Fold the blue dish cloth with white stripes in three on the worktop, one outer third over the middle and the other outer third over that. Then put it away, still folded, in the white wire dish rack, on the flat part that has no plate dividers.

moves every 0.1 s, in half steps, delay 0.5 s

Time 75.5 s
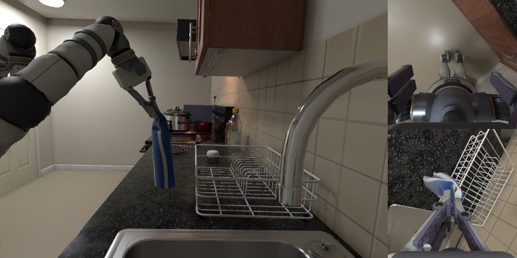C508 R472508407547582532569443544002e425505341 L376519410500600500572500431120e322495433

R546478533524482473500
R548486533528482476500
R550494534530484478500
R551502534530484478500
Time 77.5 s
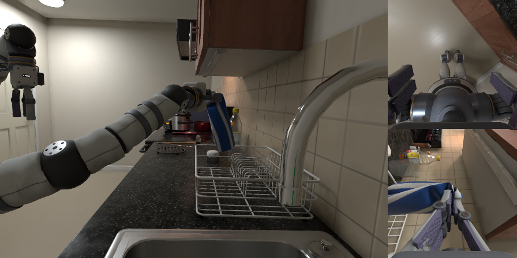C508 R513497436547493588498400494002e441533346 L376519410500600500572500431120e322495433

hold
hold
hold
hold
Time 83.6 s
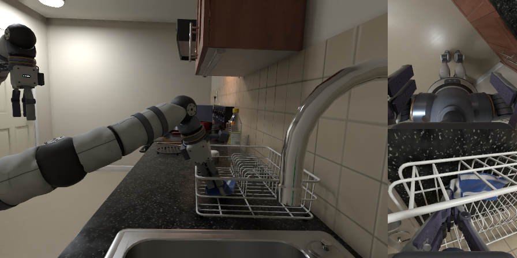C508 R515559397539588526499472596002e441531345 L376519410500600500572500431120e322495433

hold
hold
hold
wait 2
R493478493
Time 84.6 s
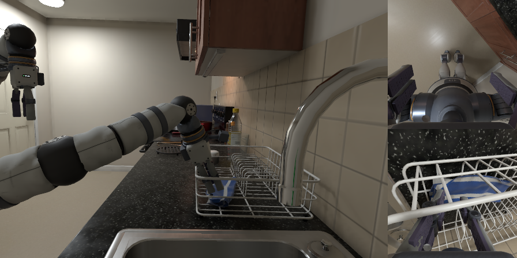C508 R515559397539588525499473596026e441531346 L376519410500600500572500431120e322495433

R448426468
R441430465
R437432464
R452450472
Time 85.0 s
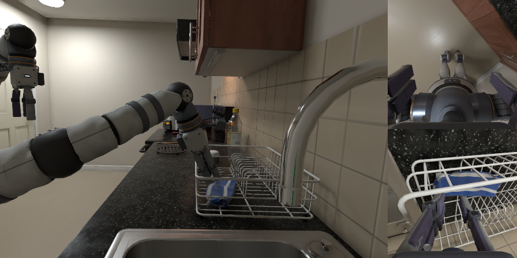C508 R510546394539588525499473596026e439524342 L376519410500600500572500431120e322495433

R478478487500500502500
hold
R500502502
hold
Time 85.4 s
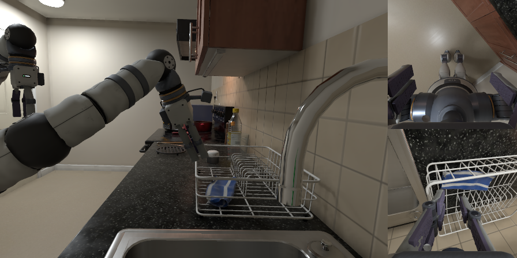C508 R499531387540588525499473596026e436518332 L376519410500600500572500431120e322495433

hold
hold
hold
hold
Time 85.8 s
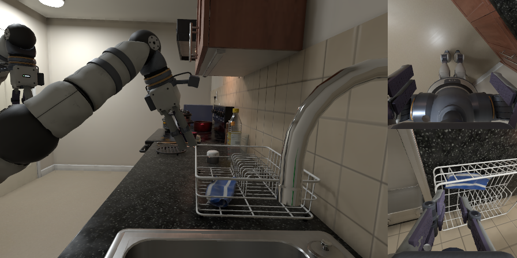C508 R495526384540588525499473596026e436517331 L376519410500600500572500431120e322495433

hold
hold
hold
hold
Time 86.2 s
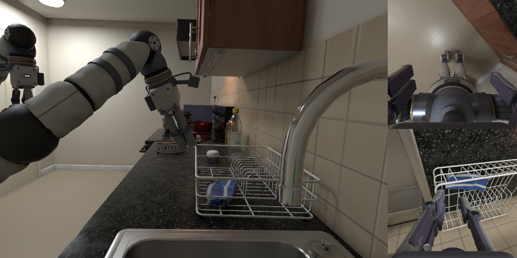C508 R495526384539588525499473596026e436517331 L376519410500600500572500431120e322495433

hold
hold
hold
hold
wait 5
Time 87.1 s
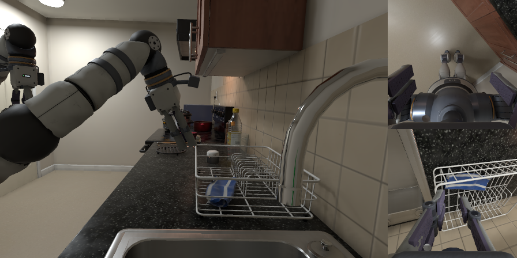C508 R495526384539588525499473596026e436517331 L376519410500600500572500431120e322495433

hold
hold
hold
hold
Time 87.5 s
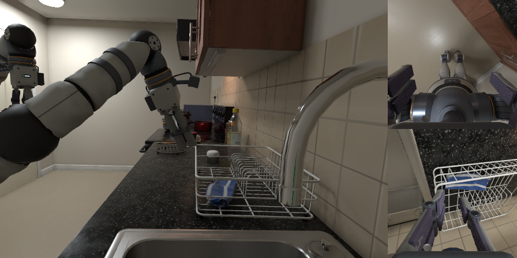C508 R495526384539588525499473596026e436517331 L376519410500600500572500431120e322495433

done
